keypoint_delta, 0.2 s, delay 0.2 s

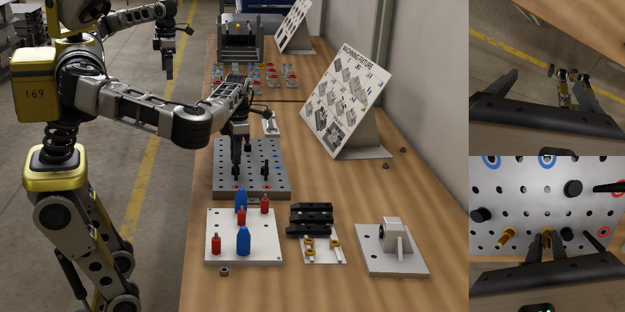R 14 633 1400, 0 100 0, 24 0 -97, 19. L -222 508 1837, 0 100 0, 24 0 -97, 110. Base. Camera 690, 1 41 91, 100 -2 0

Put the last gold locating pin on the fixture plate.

R499511499506501483497501519 L500500500
